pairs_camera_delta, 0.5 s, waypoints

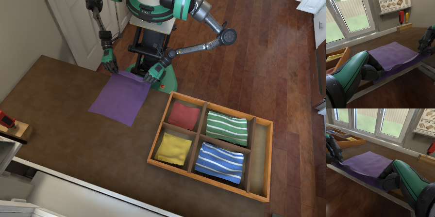R -286 -234 1225, 33 74 59, -15 65 -74, 0, tips 15 39 124, 17 50 125, 5 50 127, -13 47 121, -28 49 109. L -112 -179 1211, -59 45 67, 36 -59 72, 0, tips 13 -41 125, 17 -52 126, 3 -48 127, -13 -47 122, -28 -49 109. Base. Camera 1764, 7 -47 -88

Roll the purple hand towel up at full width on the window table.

R: position x=-3 y=+6 z=-2 rotation rx=+7.6 ry=+2.0 rz=-0.4 thumb thumb_x=+3 thumb_y=+23 thumb_z=-10 index index_x=+2 index_y=-15 index_z=-6 middle middle_x=+0 middle_y=-9 middle_z=-5 ring ring_x=+0 ring_y=+0 ring_z=+0 little little_x=+0 little_y=+0 little_z=+0 | L: position x=-2 y=+6 z=-2 rotation rx=+7.5 ry=+2.4 rz=-0.6 thumb thumb_x=+4 thumb_y=-23 thumb_z=-10 index index_x=+2 index_y=+15 index_z=-6 middle middle_x=+1 middle_y=+8 middle_z=-4 ring ring_x=+0 ring_y=+0 ring_z=+0 little little_x=+0 little_y=-1 little_z=+0 | base forward=+0 left=+0 turn_left=+0.0
